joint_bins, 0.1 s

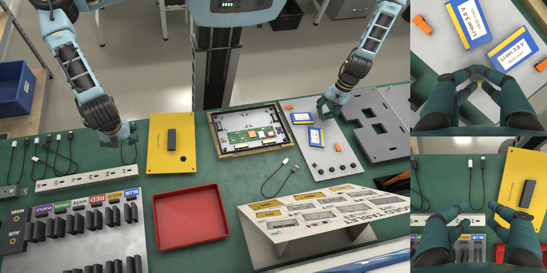R joints 73 80 -95 101 88 -83 -70, 362 -422 941, -25 -1 -97, -2 100 0, 31, tips 19 -24 131, 19 24 131, -19 24 131, -19 -24 131. L joints 78 89 -126 117 -115 33 -98, 322 351 841, 19 -18 -97, -71 -71 0, 0, tips 19 2 129, 19 -7 130, -19 -9 131, -19 13 131. Torso joints 800. Base. Camera 797 -270 1631, -49 14 -86, 20 98 5

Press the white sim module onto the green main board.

128 128 128 128 128 128 128 72 128 128 128 128 128 128 128 128 128 128 128 128 129 133 131 132 130 133 125 1 128 128 128 128 128 128 128 128 128 128 128 128 128 128 128 128
